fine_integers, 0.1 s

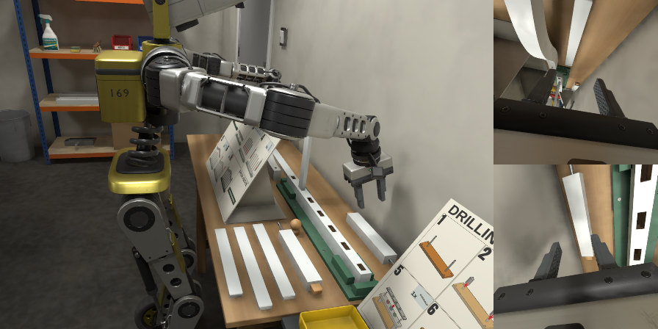R 559 -304 136, 31 0 -95, -95 -1 -31, 48. L 506 344 150, 0 -70 -71, 100 -1 0, 62. Base. Camera 43 -1019 588, 22 88 -41, 98 -21 5
55944,-30425,13618,-20610,20430,-3279,4837,50578,34437,15014,17692,17568,-7286,6189,0,0,0

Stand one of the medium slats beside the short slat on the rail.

55944,-30425,11018,-20618,20427,-3279,4837,50580,34437,12413,17696,17559,-7301,6189,-12,-1,0
